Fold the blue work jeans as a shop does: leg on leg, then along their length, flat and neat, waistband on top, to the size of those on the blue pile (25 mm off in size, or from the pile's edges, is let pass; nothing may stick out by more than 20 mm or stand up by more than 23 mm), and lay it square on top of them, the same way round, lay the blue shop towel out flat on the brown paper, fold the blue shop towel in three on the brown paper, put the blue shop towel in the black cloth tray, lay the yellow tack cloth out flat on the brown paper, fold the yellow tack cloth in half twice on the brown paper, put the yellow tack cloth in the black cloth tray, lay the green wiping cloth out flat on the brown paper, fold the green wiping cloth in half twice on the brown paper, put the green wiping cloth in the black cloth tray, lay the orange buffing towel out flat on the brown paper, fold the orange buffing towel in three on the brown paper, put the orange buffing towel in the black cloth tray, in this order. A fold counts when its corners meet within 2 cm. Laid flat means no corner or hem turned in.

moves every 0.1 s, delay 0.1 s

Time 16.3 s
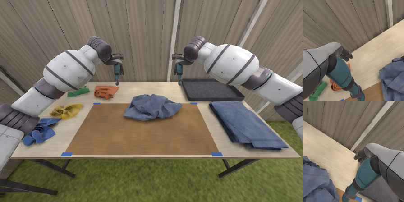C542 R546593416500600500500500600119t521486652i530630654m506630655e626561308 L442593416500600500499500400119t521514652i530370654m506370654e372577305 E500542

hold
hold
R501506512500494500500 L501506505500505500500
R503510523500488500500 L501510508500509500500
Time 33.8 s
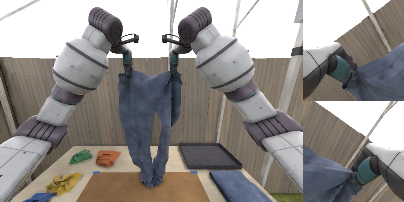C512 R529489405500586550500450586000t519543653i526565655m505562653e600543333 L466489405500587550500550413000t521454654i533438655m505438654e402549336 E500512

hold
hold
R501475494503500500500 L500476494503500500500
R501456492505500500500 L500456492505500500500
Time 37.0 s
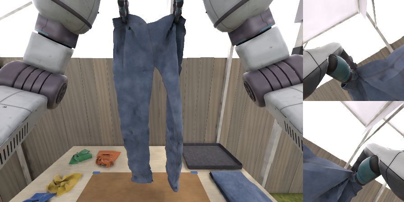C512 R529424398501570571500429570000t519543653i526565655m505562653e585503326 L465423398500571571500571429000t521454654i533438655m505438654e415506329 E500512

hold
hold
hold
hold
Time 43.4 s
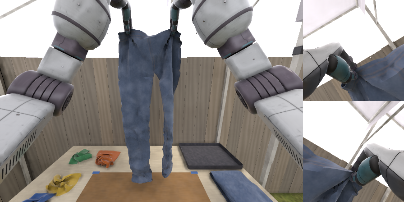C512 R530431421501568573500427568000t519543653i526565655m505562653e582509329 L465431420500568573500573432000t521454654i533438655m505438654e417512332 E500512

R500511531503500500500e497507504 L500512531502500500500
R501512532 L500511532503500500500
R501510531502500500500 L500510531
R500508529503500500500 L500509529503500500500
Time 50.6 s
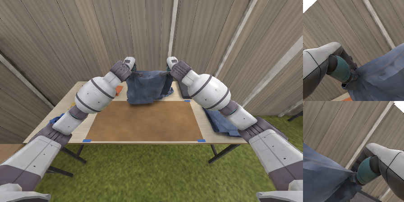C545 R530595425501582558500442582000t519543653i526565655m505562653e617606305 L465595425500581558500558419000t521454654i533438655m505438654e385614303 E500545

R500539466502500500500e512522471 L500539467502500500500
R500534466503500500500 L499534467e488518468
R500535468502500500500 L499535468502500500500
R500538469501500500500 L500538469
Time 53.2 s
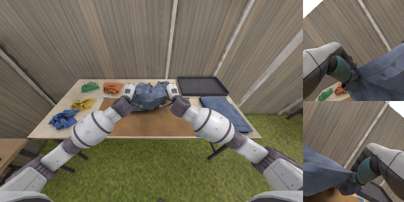C545 R530627397500579561500439579000t519543653i526565655m505562653e625623277 L465627397500579562501562421000t521454654i533438655m505438654e377631272 E500545

B445500501
L500501502 B453500501
L499501502499500500500 B464500501
B478500500
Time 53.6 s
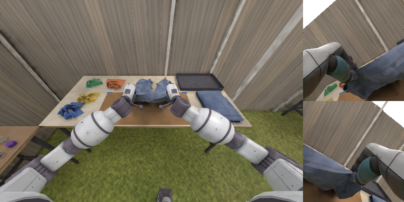C545 R530626398500578562500438578000t519543653i526565655m505562653e625623280 L465626398500578562501562422000t521454654i533438655m505438654e376632275 E500545

L500502504
R500503504
hold
hold
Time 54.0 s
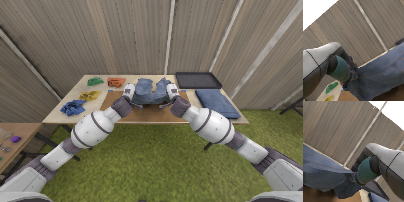C545 R530626397500578562500438578000t519543653i526565655m505562653e625623279 L465626398500579562501562421000t521454654i533438655m505438654e376631274 E500545

hold
hold
hold
hold
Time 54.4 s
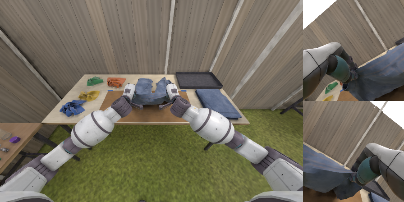C545 R530626397500579562500438579000t519543653i526565655m505562653e625623279 L465626398500579562501562421000t521454654i533438655m505438654e377631274 E500545

hold
hold
hold
hold
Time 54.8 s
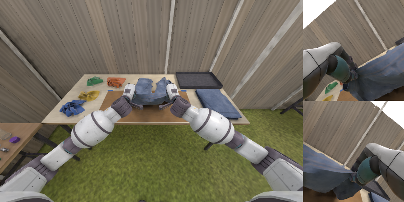C545 R530627397500579562500438579000t519543653i526565655m505562653e625623278 L465627398500579562501562421000t521454654i533438655m505438654e377631273 E500545

R500517495501500500500 L501517494501500500500
R500534490502500500500 L501534490502500500500
R500542487502500500500e499516477 L501541487502501500500e500514474
R500537487503500500500 L501536487503501500500
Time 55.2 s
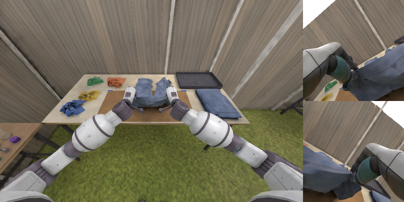C545 R530635395500578562500438578000t519543653i526565655m505562653e625626274 L465635395500578562501562422000t521454654i533438655m505438654e377634268 E500545

R501540487502500500500e498512478 L500539487502500500500e503511475
R500543487502500500500 L501541487502500500500
R501540489503500500500e496513479 L501539488503500500500e505511476
R501540488502500500500 L501540487
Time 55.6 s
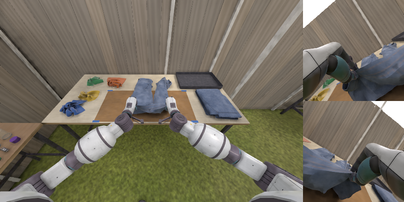C545 R530651390500576565500435576000t519543653i526565655m505562653e624632265 L465651390500576565500565424000t521454654i533438655m505438654e378640258 E500545

R500532486502500500500 L501532486502500500500
R499525484502500500500e498508483 L501524484502500500500
R500521482502500500500 L500521482502500500500
R500519481502500500500 L500520482502500500500
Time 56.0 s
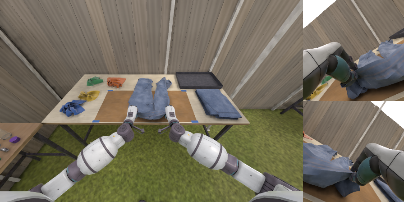C545 R530666384500574568500432574000t519544653i526565655m505562653e622636256 L466665384500574567500567426000t521454654i533438655m505438654e381644248 E500545

R500518482502500500500 L500519482502500500500e500503481
R500518482502500500500 L500518482502500500500
R500519482e500504485 L500518483502500500500
R500519482501500500500 L500518483
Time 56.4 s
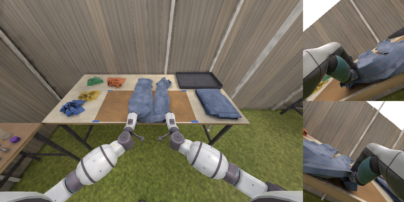C545 R530674376500572570500430572000t519544653i526565655m505562653e622639249 L466673376500572570500570428000t521454654i533438655m505438654e381646240 E500545

R500510489 L500511490501500500500
R500503496501500500500 L500503497
hold
hold
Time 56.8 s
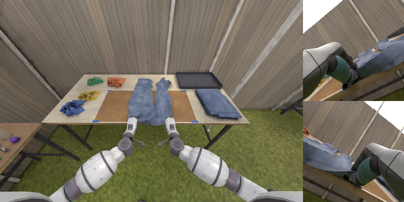C545 R530678371500570571500429570000t519544653i526565655m505562653e622640245 L466678371500571571500571429000t521454654i533438655m505438654e382647235 E500545

hold
R500499500
R500499501 L500500500
L500501501
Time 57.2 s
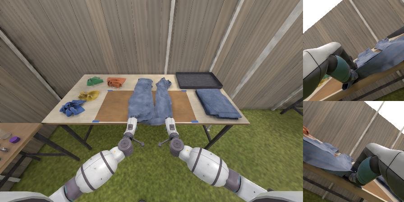C545 R530679371500571571500429571000t519544653i526565655m505562653e622640244 L466678371500571571500571429000t521454654i533438655m505438654e382647234 E500545

R501500501
hold
R500500500
hold
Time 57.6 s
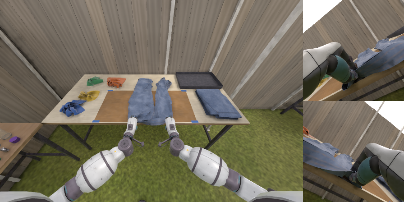C545 R530679371500571571500429571000t519544653i526565655m505562653e622640244 L466678372500571571500571429000t521454654i533438655m505438654e382647234 E500545

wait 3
Li495518492
Rt504522492i503483494m501499499 Lt503477492i496513495m501502498
Rt503502498i502504500m501513501 Lt501499498i496493500m501488500
Rt501479500i503524501m501528502 Lt500522500i495471501m501474501
Rt501472501i500533500m500533502 Lt501530501i500466500m501470501
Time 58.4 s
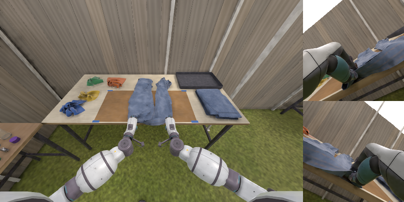C545 R530679371500571571500429571001t521543653i529565656m506565653e622640244 L466678372500571571500571429000t520453653i532437655m505435654e382647234 E500545

Rt501472500i501532497m500523500 Lt501531500i498472499m501478500
Rt500487499i500517497m500512499 Lt500515500i499484499m500485500
Rt500498499i500505499 Lt500504499i499494499
Li500498500m500496500
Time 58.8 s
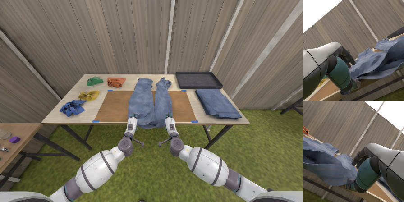C545 R530679371500571571500429571062t522515653i530599654m506596654e622640244 L466678372500571571500571429059t521484653i530403655m506405654e382647234 E500545

hold
Lt500499500
hold
hold
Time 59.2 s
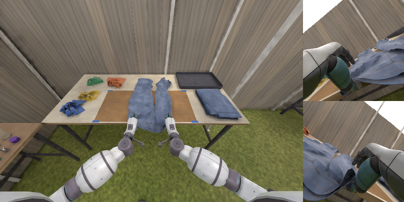C545 R530679371500571571500429571061t521517653i530599655m506598654e622640244 L466678372500571571500571429062t521483653i530401655m506401655e382647234 E500545

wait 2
R500493492 L500493492
R500486483e509494494 L500486483
R500482479 L500482479
R501483480 L499483480
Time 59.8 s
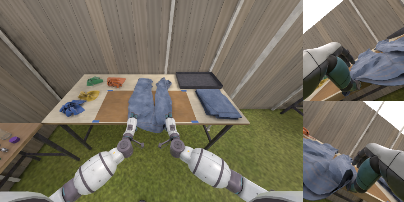C545 R530676368500571571500429571061t521517653i530599655m506598654e624639243 L466675368501571571500571429061t521483653i530401655m506401655e380646232 E500545

R504482487497501500500 L496481488497500500500e486490499
R509479496493501500500 L492479496493500500500
R514474507489500500500e520479517 L488475507489500500500
R518474513485500500500 L485474513485500500500
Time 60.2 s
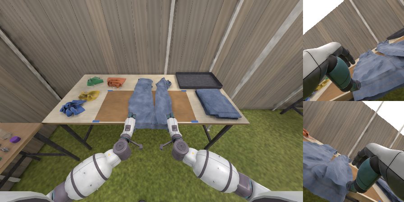C545 R532667363501574568501432574061t522517653i530599655m506598654e629635242 L464667363501574567500567426061t521483653i530401655m506401655e374642232 E500545

R519472517484500500500 L484471516484500500500
R519471516483500500500 L484471516484500500500e479474541
R519471515483500500500 L483471515483500500500
R520470516484500500500e517467531 L483471516483500500500
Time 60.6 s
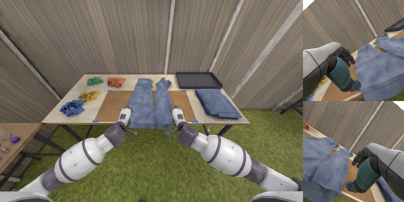C545 R540656367501587549501451587061t522517653i530599655m506599654e637624253 L457656368500587549500549413061t521483653i530401655m506401655e365632246 E500545

R520471516484499500500 L483471516483500500500
R520471516483500500500 L483471516484500500500
R519471516483500500500 L483471516484500500500
R519471516484500500500 L482472516484500500500
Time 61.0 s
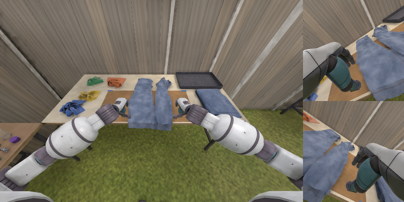C545 R549644373501596527501473596061t522517653i530599655m506599654e643610266 L449644374500596526500526404061t521483653i530401655m506401655e360622263 E500545

R520471517484500500500 L482472516483500500500
R518474515485500501500 L484473515484500500500e500478532
R511483510490500501500 L491482509491500500500
L497494503497500500500
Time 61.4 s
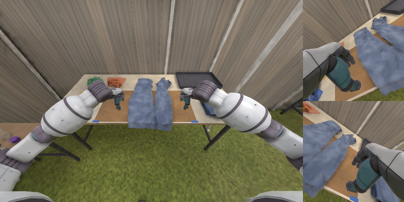C545 R558632379500600503501497600061t522517653i530599655m506599654e644601276 L442632380500600503500503400061t521483653i530401655m506401655e360612277 E500545

hold
hold
hold
hold
